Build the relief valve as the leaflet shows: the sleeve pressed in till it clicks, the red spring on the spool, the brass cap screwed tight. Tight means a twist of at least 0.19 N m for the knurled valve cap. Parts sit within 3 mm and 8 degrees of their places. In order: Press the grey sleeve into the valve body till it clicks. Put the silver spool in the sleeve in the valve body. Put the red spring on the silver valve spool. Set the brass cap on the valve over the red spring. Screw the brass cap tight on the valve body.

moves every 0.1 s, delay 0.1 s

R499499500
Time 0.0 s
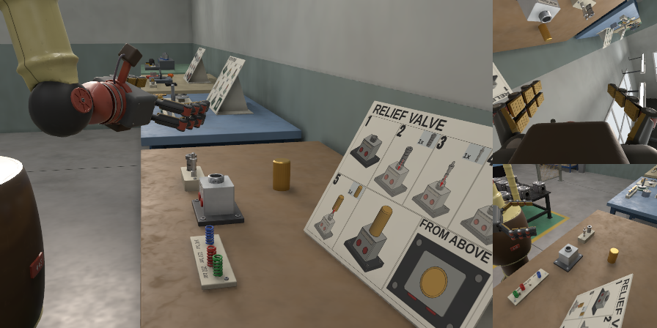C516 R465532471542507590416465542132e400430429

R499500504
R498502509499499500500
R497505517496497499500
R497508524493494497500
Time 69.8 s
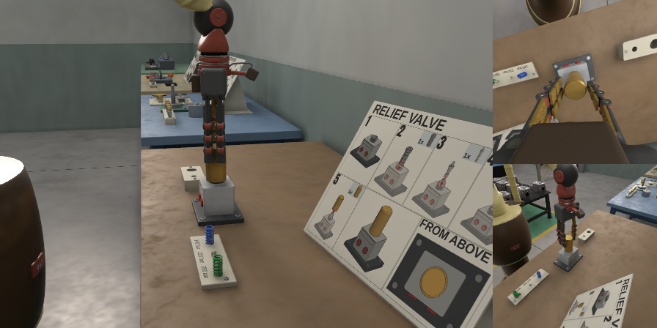C516 R483565498499600500490500599054e407427472

R499498499501497500500
hold
R499499499500500500485
hold
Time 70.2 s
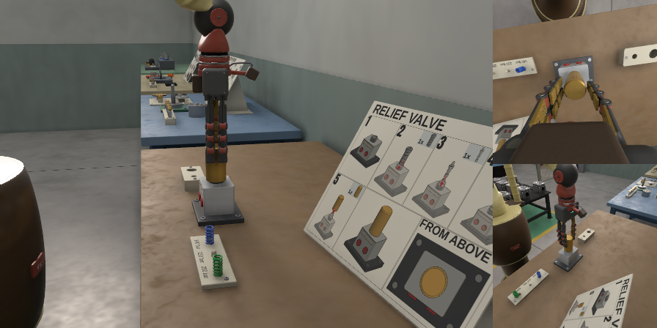C516 R483565498499600501489499599054e407427472

Re508495503
R499498499
hold
Re506497502
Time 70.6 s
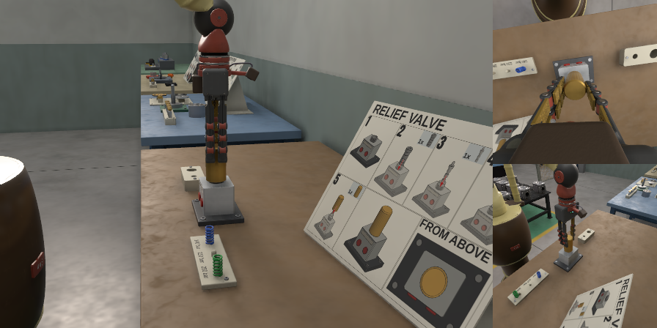C516 R483565498499600501489499599044e407426472

hold
R499498499500500500493
R499498499500507500504
R499498499500519500500
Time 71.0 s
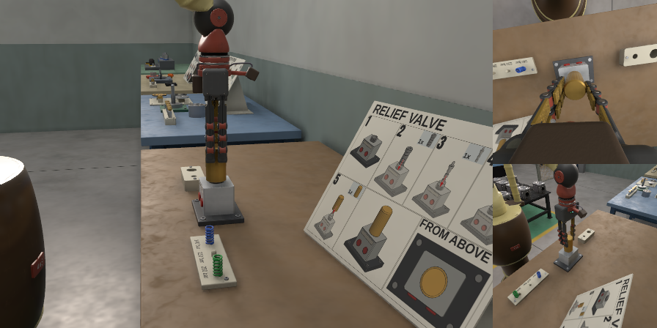C516 R483565498499600501493499600044e408426473

R499498499500532500500
R499498499500543500500
R499498499500550501500
R499498499500552501500
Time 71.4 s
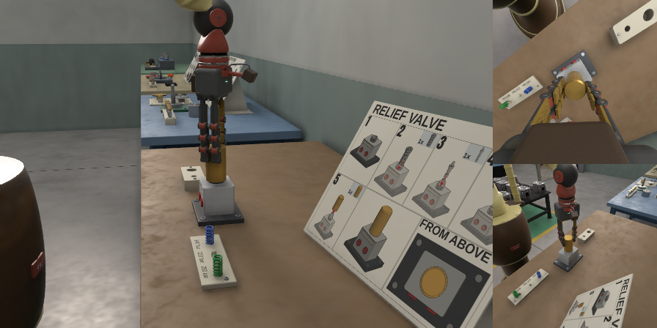C516 R483565498499600501557500582044e407426472

R499498499500553501500
R499498499500553501500
R499498499500553501500
R499498499500553501500
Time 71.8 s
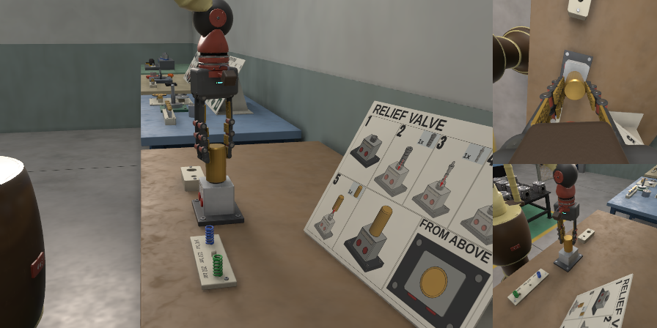C516 R483565498500600501598500518044e407426472

R499498499500552501500
R499498499500552501500
R499498499500553502500
R499498499501553502500
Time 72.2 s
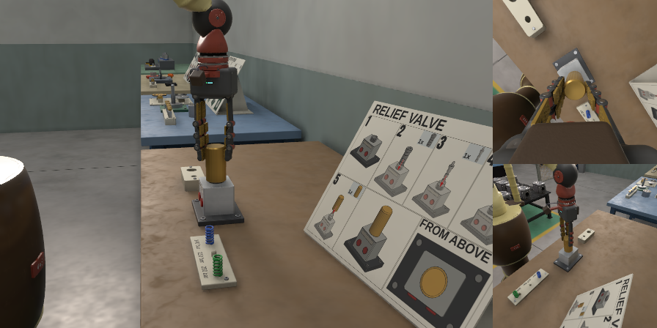C516 R483565498500600500588500453044e407426473

R499498499501553501500
R499498499501553500500
R499498499500553501500
R500498499500552501500
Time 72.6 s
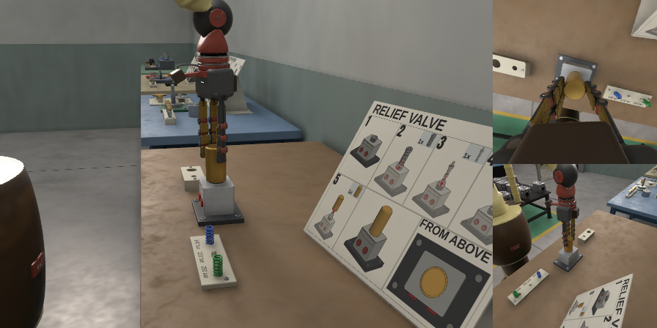C516 R483565498499600500530500405044e407426473

R500498499501552501500
R500498499501553500500
R500498499500553500500
R500498499500553500500
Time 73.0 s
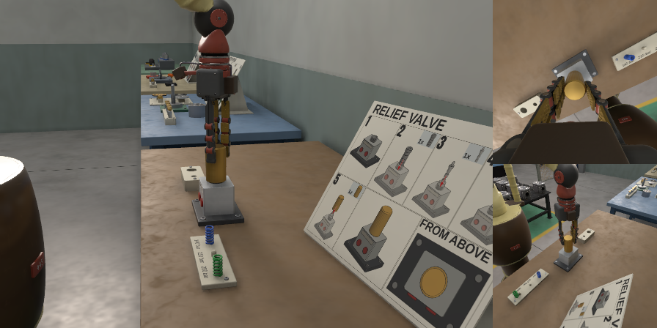C516 R483565498499600501455500411044e408426473

R500498499500553500500
R500498499500553500500
R500498499500552500500
R500498499500552501500
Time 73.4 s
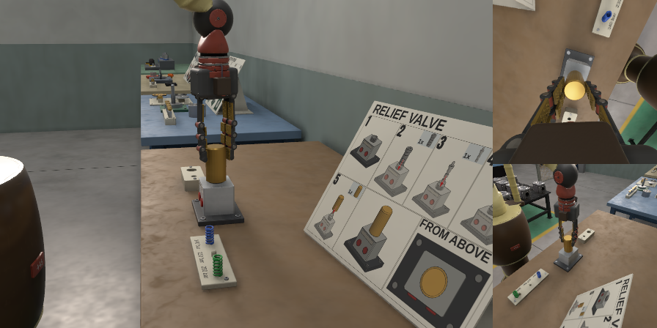C516 R483565498499600501405500468044e408426472

R500498499500553501500
R500498499500553501500
R499498499500553501500
R499498499500553501500
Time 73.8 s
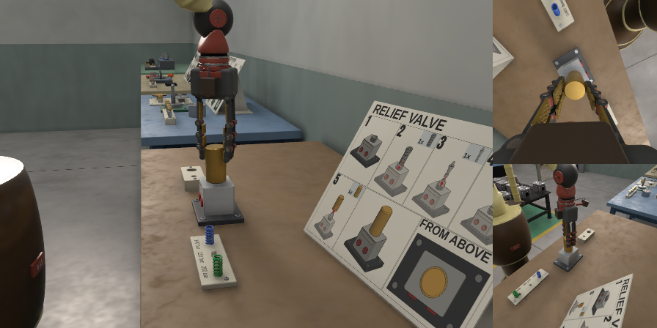C516 R483565499499600501410499543044e408426472

R499498499500547501500
R499498498500538501500
R499498498500526501500
R499498499500512500500
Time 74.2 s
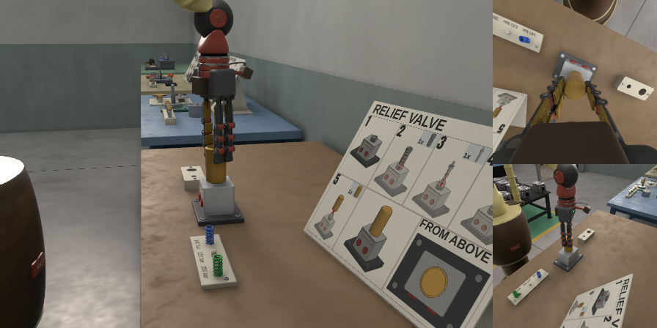C516 R483565499499600500447499585044e408426473

hold
hold
R499498499501500500514
R499498498501500500510
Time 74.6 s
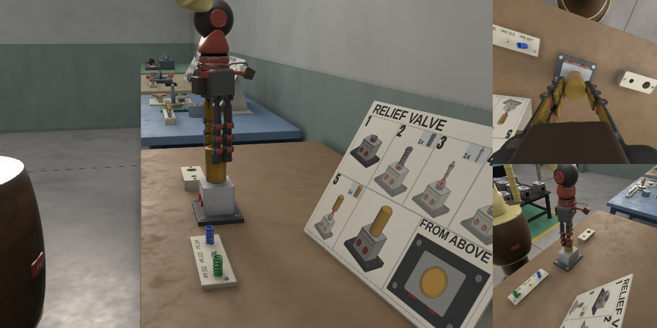C516 R483565499499600501449499586044e408426472

R499498498500500500500
hold
hold
R499498499
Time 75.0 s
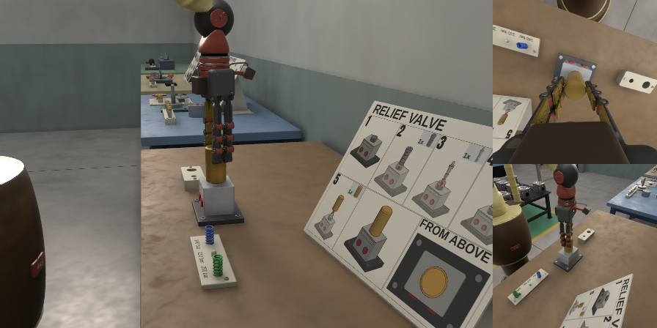C516 R483565498499600501449499586052e408426472

hold
hold
R499498499500498500500
R499498499500488500500
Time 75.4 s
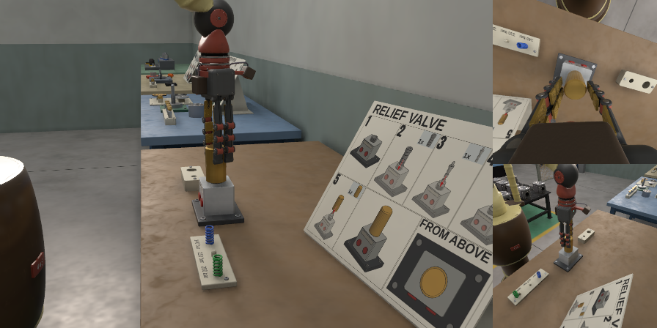C516 R483565498499600500447499585054e408426473

R499498499500475499500
R498499499501462499500
R498498499501453499500
R499498498500448499500
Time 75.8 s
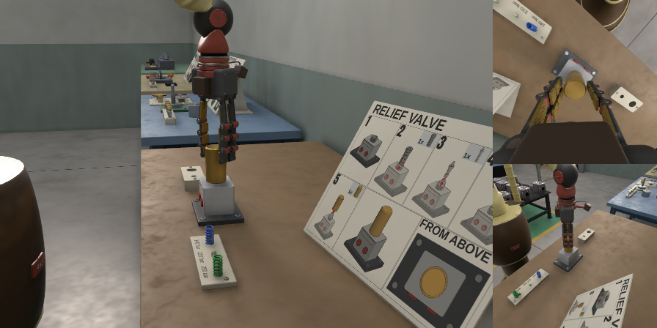C516 R483565498499600501413499550054e407426472

R500498499500447499500
R499498499500447500500
R499498499500448500500
R499498499500448499500
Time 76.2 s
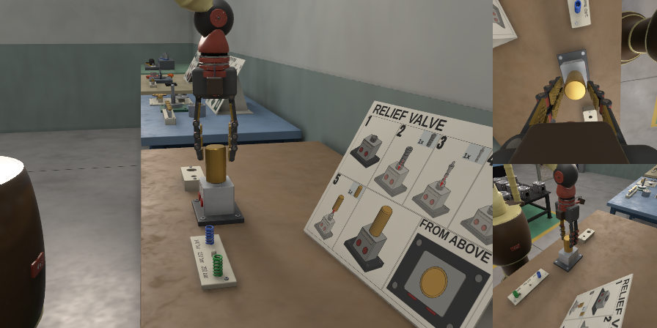C516 R483565498499600501406499466054e408426472

R499499499500447499500
R499498499500447499500
R499498499500448499500
R499498499500448499500
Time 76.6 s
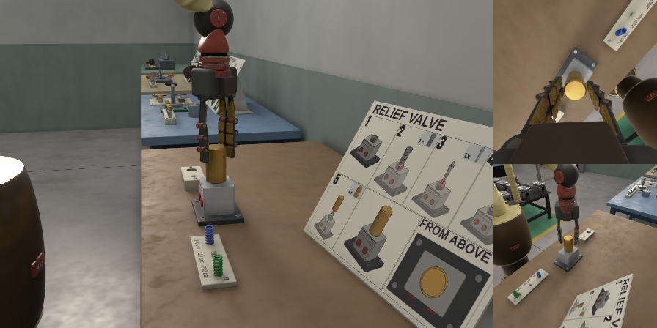C516 R483565499500600500448500414054e407426472

R499499498500447500500
R499499498500447500500
R499499499501448499500
R499498499501448499500
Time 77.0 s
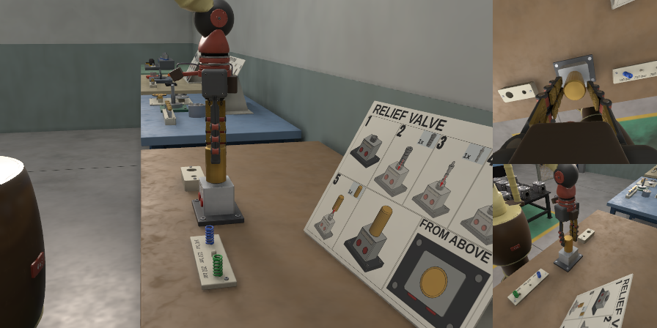C516 R483565498499600501532501405054e407426472

R499498499500447499500
R499498499500447499500
R499499499500447499500
R499498499500448499500
